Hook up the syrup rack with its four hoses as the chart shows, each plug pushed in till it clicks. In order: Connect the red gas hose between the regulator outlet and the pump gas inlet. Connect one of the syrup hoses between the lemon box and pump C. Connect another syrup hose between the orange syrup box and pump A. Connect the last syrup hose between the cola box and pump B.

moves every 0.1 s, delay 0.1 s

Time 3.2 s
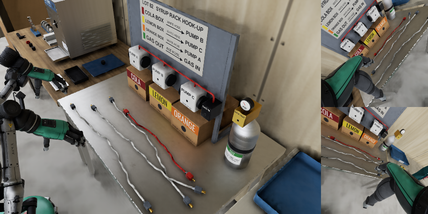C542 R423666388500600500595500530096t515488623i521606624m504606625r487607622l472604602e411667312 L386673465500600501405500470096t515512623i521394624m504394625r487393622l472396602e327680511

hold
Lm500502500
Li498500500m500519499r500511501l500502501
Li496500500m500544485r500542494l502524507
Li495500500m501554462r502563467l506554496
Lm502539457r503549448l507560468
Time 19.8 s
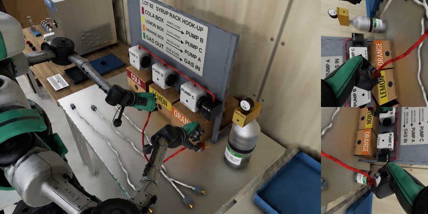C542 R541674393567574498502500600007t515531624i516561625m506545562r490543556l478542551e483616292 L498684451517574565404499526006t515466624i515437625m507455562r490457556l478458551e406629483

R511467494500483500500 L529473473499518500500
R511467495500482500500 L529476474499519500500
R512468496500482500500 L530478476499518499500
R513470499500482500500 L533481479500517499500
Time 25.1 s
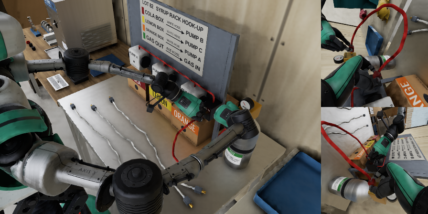C542 R567658401550577539439500579007t515531624i516561625m506545562r490543556l478542551e495612314 L544678432551578537440500580006t515466624i515437625m507455562r490457556l478458551e427629455

R502501503 L503501501
R502501503 L502500500
R501501502 L502500500
R501500502 L501499502
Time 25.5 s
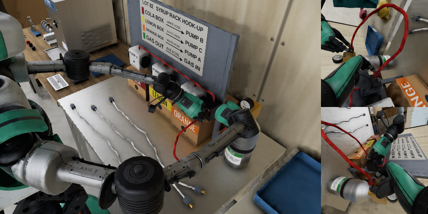C542 R568658402550577539439500579007t515531624i516561625m506545562r490543556l478542551e496612316 L545679432551578537440500580006t515466624i515437625m507455562r490457556l478458551e428629453

R501499501 L501499503
R502499501 L502499503
R502499501 L502500502
hold
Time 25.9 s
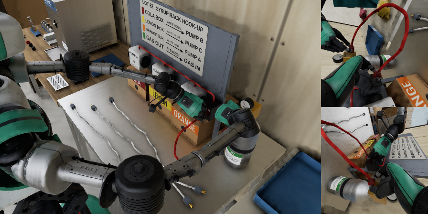C542 R569658403550577539439500579007t515531624i516561625m506545562r490543556l478542551e496612316 L546678433551578537440500580006t515466624i515437625m507455562r490457556l478458551e428629453

hold
hold
hold
hold
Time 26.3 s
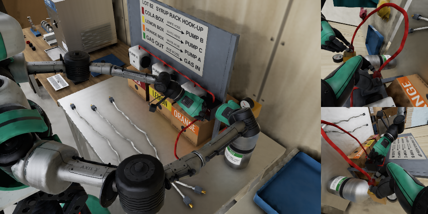C542 R569658403550577539439500579007t515531624i516561625m506545562r490543556l478542551e496612316 L546678433551578537440500580006t515466624i515437625m507455562r490457556l478458551e428629453

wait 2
R504500502 L503499504
R508501504 L505499507
R510501506 L507500510
R511502506 L508502511
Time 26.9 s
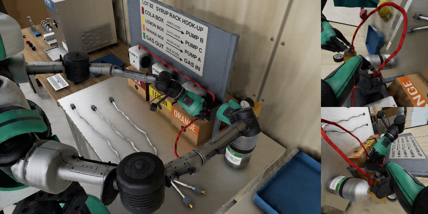C542 R570658403550577539438500579007t516532623i516561625m506545562r490543556l478542551e497613319 L547678434551578537440501580006t516466624i515436625m507455562r490457556l478458551e429630450

R510502505 L508502511
R511502506 L508502512
R512502506 L508503512
R512503506 L508503513
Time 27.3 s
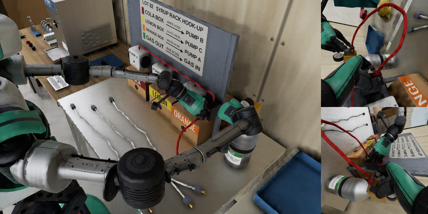C542 R571658404549578539438500579006t517532623i516562625m506545562r490543556l478542551e497613322 L548678434551578536441501581005t518466624i516436625m507455562r490457556l478458551e430630446

hold
R510503505t503538480i507460477 L507503512
R506502501 L504502509
R501501499 L502502505
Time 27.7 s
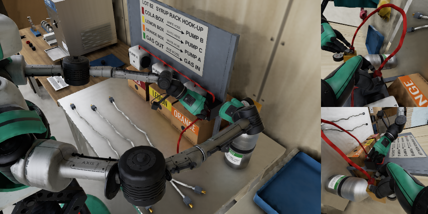C542 R571658404550577539438500579006t516533623i516562625m506545562r490543556l478542551e498613323 L548678434551578536441501581005t519466624i516436625m507455562r490457556l478458551e430630447

R499501499 L501501502
R497500498 L499501500
R497499498
L500500501
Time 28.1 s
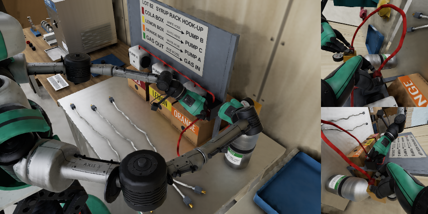C542 R571658404550577539439500579006t514532623i516562625m506545562r490543556l478542551e497613319 L548678434551578537440501580006t517466624i515436625m507455562r490457556l478458551e429630451

Rt507539480i508460477
hold
hold
R499499500 L501500504
R500498500 L502500507
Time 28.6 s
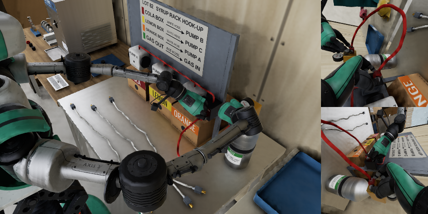C542 R571658404550577539439500579006t514532623i516562625m506545562r490543556l478542551e497613319 L548678434551578537440501580006t517466624i515436625m507455562r490457556l478458551e429630450

R501498501 L503501510
R502499502 L504501512
R502499502 L505502513
R502499502 L505503514
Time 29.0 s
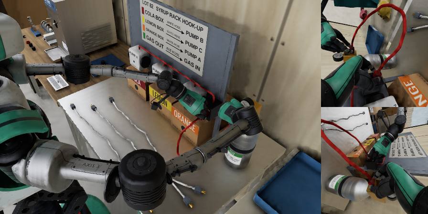C542 R571658404550577539439500579006t515533623i516562625m506545562r490543556l478542551e497613321 L548678434551578536441501581005t518466623i516436625m507455562r490457556l478458551e429630448

R502499502 L505503514
Rt508538479 L505502512
L504502512
L504502511
